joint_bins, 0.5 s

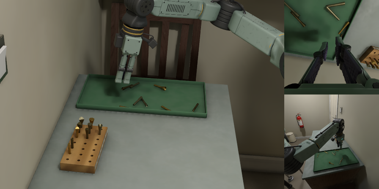R joints 60 95 -76 100 93 -93 25, 765 -77 104, 18 6 -98, -26 97 1, 18. Torso joints 601. Base. Camera 635 1270 790, 4 -87 -49, -100 -7 4

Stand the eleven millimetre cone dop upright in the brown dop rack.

125 134 122 112 136 116 185 38 128 128 128 128
